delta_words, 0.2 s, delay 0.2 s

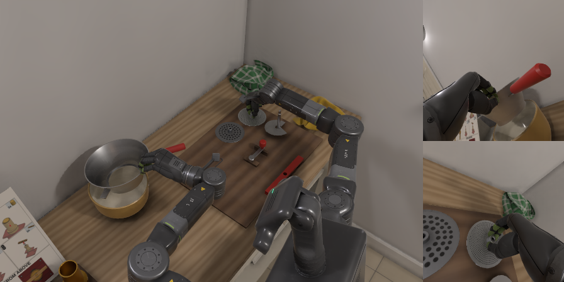R 172 1098 1221, 0 100 0, -29 0 96, 9, tips 16 35 124, 24 61 125, 6 58 125, -9 41 58, -21 41 53. L -191 916 786, -76 59 27, 53 81 -27, 0, tips 16 -44 123, 20 -56 125, 4 -55 125, -12 -57 121, -28 -52 109. Base. Camera 1125, 0 72 70, 100 0 0

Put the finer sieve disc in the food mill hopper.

R right 0 close 9t500512496i499495499m499493497r499501499l500500500 L left 12 down 26 away 4 ccw 8 tipleft 1 open 1t499473486i500522489m500509496r500502499l500501499 B500500500
